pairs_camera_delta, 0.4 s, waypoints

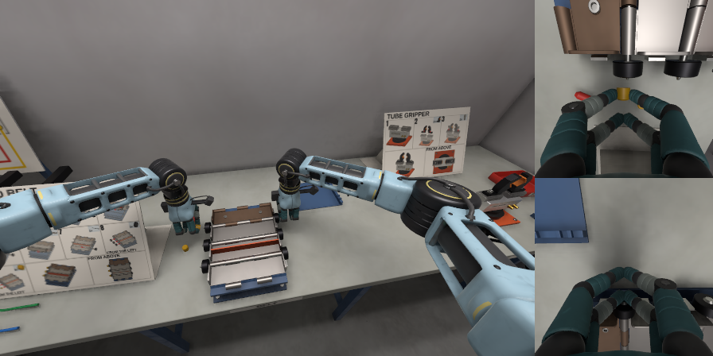R 65 130 652, 0 75 66, 16 65 -74, 0, tips 19 -5 130, 19 6 131, -19 6 130, -19 -5 131. L -244 158 613, -1 75 67, 16 66 -74, 11, tips 18 13 130, 19 -15 131, -19 -6 128, -19 6 128. Base. Camera 588, 0 -75 -66

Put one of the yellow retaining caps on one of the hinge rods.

R: position x=-1 y=+0 z=+0 rotation rx=+0.0 ry=-0.1 rz=+0.0 thumb thumb_x=+0 thumb_y=+7 thumb_z=-3 index index_x=+0 index_y=-12 index_z=-6 middle middle_x=+0 middle_y=-12 middle_z=-6 ring ring_x=+0 ring_y=+12 ring_z=-6 | L: position x=+1 y=+4 z=-1 rotation rx=-0.3 ry=+0.1 rz=-0.2 grip=-11 thumb thumb_x=+0 thumb_y=-8 thumb_z=-3 index index_x=+0 index_y=+13 index_z=-5 middle middle_x=+0 middle_y=+6 middle_z=-3 ring ring_x=+0 ring_y=-6 ring_z=-3 | base forward=+0 left=+0 turn_left=+0.0
